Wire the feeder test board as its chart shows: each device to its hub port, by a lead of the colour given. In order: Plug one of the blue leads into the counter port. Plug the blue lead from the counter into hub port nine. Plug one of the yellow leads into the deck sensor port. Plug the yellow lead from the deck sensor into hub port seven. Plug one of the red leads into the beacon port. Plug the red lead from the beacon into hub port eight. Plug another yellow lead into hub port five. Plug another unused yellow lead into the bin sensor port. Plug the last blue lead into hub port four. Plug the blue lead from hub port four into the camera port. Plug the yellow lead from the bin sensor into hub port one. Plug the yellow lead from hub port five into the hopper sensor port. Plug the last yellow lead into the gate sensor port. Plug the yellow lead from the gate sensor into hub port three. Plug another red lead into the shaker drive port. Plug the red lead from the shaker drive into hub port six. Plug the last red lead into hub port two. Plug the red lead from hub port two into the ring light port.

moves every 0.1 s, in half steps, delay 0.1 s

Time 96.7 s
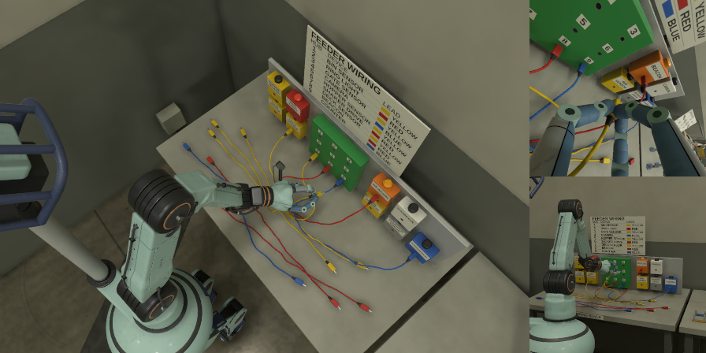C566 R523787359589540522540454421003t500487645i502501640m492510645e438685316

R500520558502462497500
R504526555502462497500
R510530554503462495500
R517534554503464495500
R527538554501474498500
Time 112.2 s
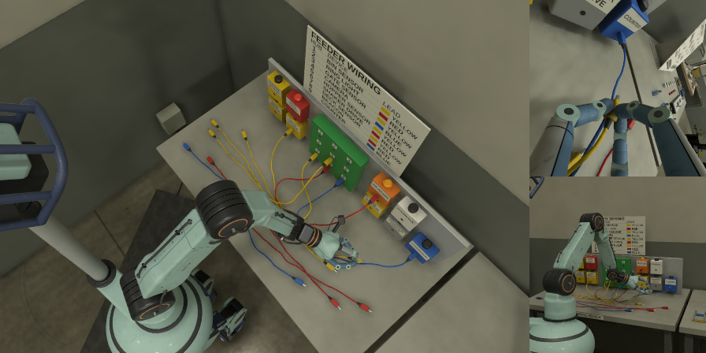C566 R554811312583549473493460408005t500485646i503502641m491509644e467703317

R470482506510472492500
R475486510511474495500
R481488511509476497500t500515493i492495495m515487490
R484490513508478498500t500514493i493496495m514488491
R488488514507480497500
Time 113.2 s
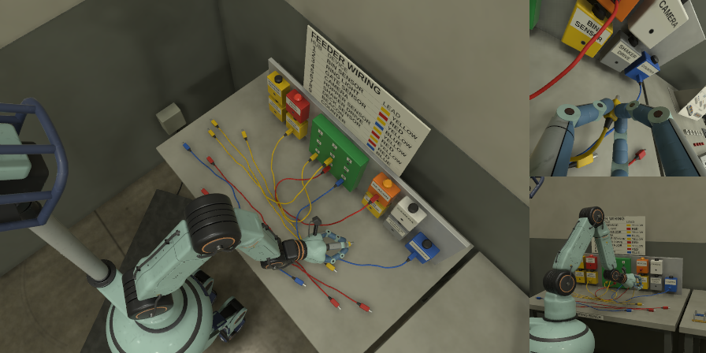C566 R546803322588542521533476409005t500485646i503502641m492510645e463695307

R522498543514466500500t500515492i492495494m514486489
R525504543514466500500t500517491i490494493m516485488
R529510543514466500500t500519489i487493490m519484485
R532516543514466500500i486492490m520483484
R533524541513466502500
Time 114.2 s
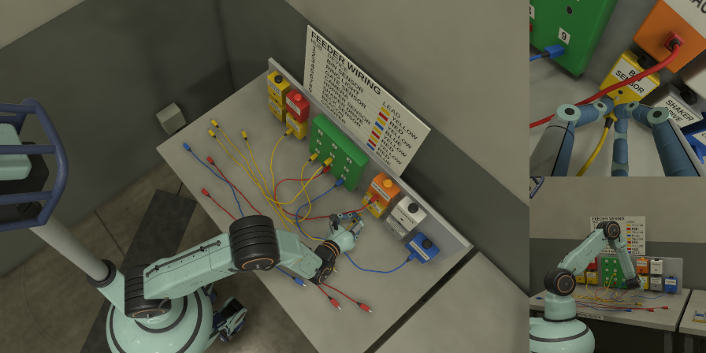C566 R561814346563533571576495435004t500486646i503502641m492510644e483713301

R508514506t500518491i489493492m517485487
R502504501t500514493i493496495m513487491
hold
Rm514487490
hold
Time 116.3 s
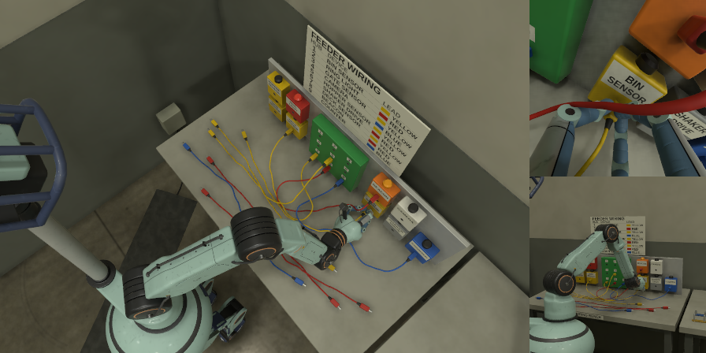C566 R569816352569536563569494427004t500486646i502502640m492510645e484718308

hold
R506502506
R502502501
R498500499
R497500498
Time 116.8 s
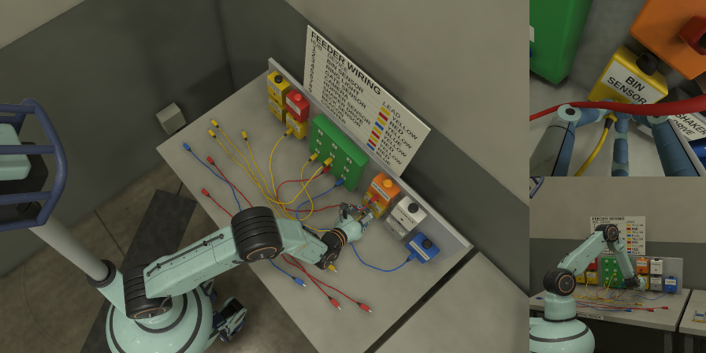C566 R569816352569535563569494428004t500486646i502502641m493510645e484718308

Rt500518490i488493491m518483486
Rt500514493i493495495m514486490
hold
Rt500517492i490494493m516484488
Rt500515493i492495495m515487490
Rt500511495i497498498m510490493
Rt500501498i506504502m500496498
Rt500495500i514508505m492501501
Rt500494500i515509505m491501501
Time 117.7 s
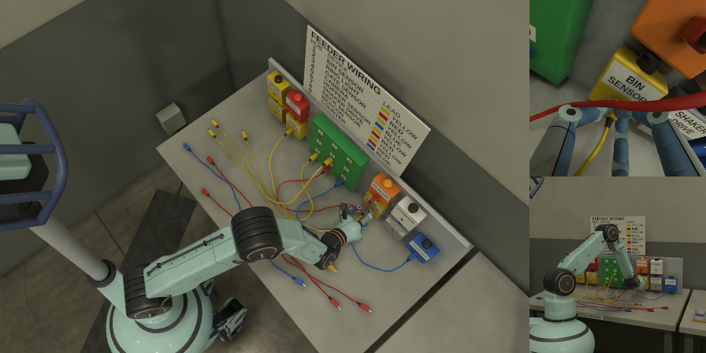C566 R568816352569535563569495427005t500485647i504502642m492511645e484718308

Rt500494500i510506503m490501501
Rt500497500m494499501
Rm498499500
R498500499t500501500m500499500
R489496491
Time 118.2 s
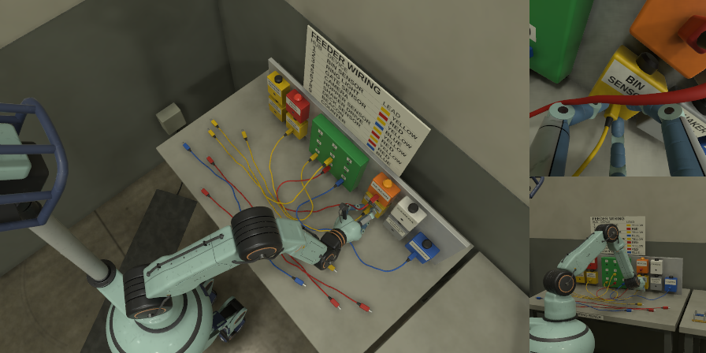C566 R568816352569535563569494427026t500479646i518510646m481511647e484717307

R476492482t500504500i497498500m504498500
R455484470t500505500
R436476462500498500500t500505500i496498500m504498500
R421466464497490501500t500505500i496498500m504498500
R409458471496480499500t500505500i496498500m504497500
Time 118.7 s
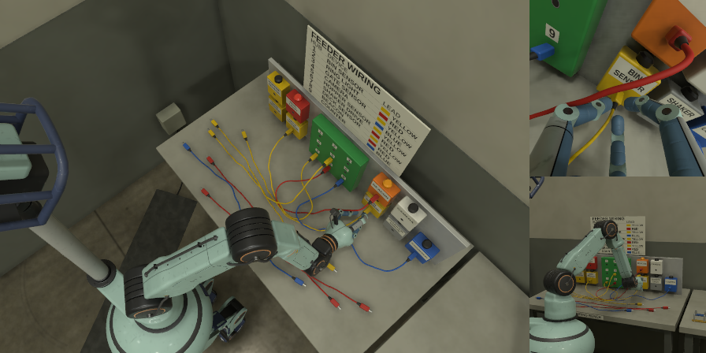C566 R559813346569535563569494428018t500484646i515509646m485509647e480711305

R407452481494472498500t500505500i496497500m504497500
R406448493492466497500t500503500i496497500m504498500
R408448509493464496500t500504498i495497497m506497497
R410446520493464496500t500500501i498499500m502499500
R414448529493464496500t500504498i495497497m505497497
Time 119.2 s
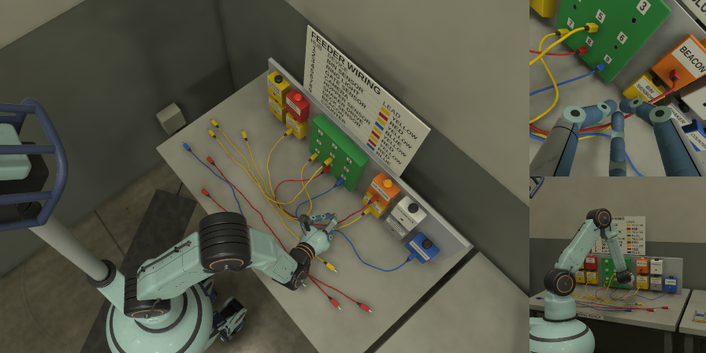C566 R534800343553538576584489447004t500491646i509505646m491505646e467696298

R415450537493464496500t500507496i491495495m509495495
R415452545493464496500t500499500i501501501m499501501
R415452549493464496500i502501502
R418454551494464494500
R420456555494466494500t500499501
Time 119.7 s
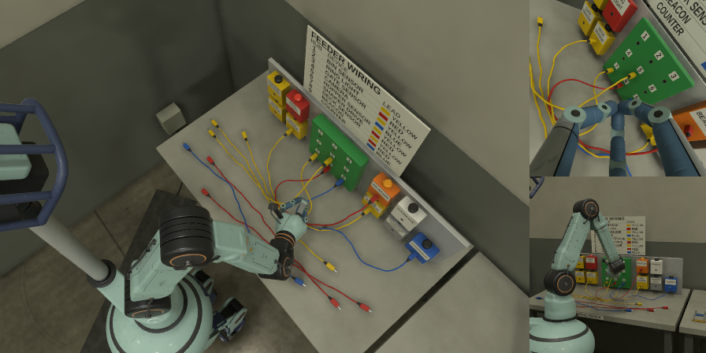C566 R510787353529541586595482476002t500491646i508505646m492505646e450685298

R420462560497466493500
R418466563497464493500
R419474564497464493500
R421480568497466493500
R419486569497466493500
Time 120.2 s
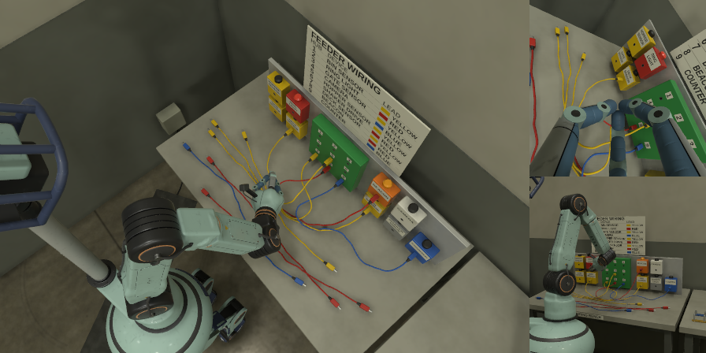C566 R488777369505544590597475507004t500490647i509505647m492505646e436679300

R414488568498466492500
R413492570498466492500
R417498567500466493500
R416504569500464493500
R418512570500464493500
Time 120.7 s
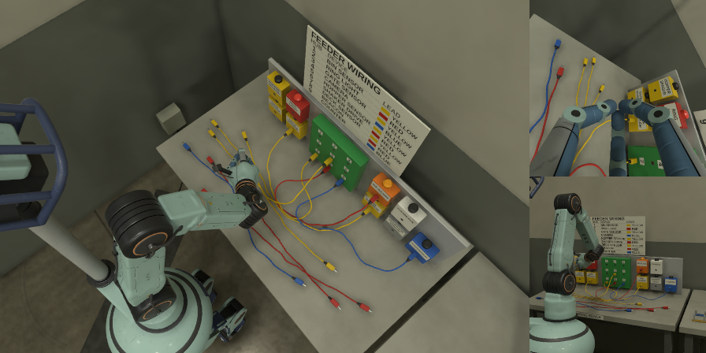C566 R464775387481546586588469536004t500490647i509505647m492505646e431678303

R420520567500466493500
R418526566501464491500
R421534565503464492500
R424544565503464492500
R428552562504464491500
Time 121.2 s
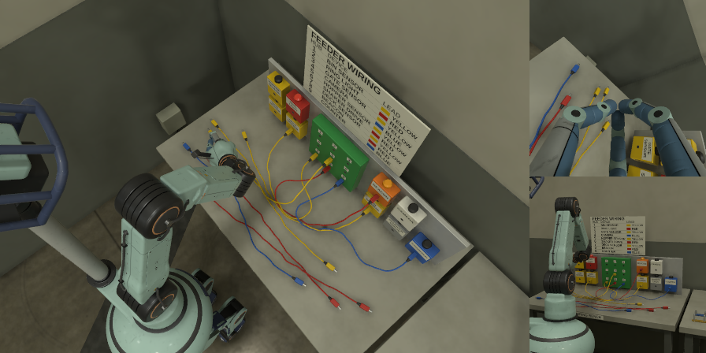C566 R442781405458549577569463562004t500490647i509505647m492505646e434683315

R435558558504464491500
R440570551503472495500
R446580546502482497500
R457582536
R469578525
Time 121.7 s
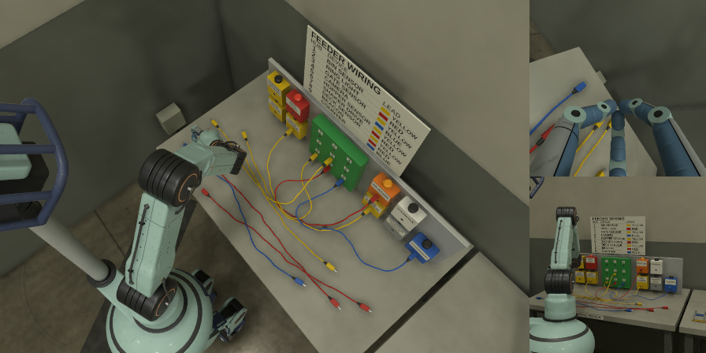C566 R424798419441550564547457577004t500490647i509505647m492505647e438695335

R484560513
R497540505500500500500
R500522500
hold
R500502500
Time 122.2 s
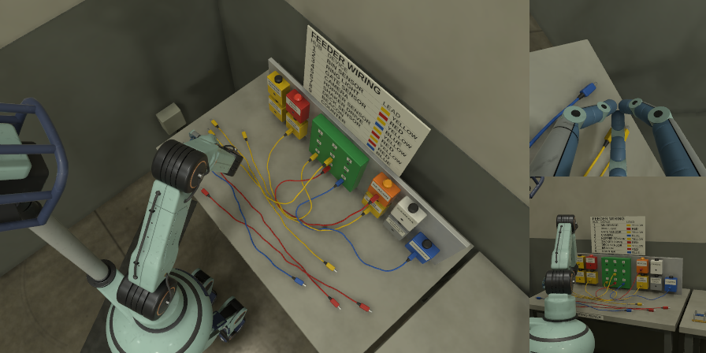C566 R420812423441550563546457578004t500490647i509505647m492505647e440704345

hold
hold
hold
R488504499t500490500i509505500m491505500
R473512501t500486500i512507500m487507500
R463524502500502500500m489506500
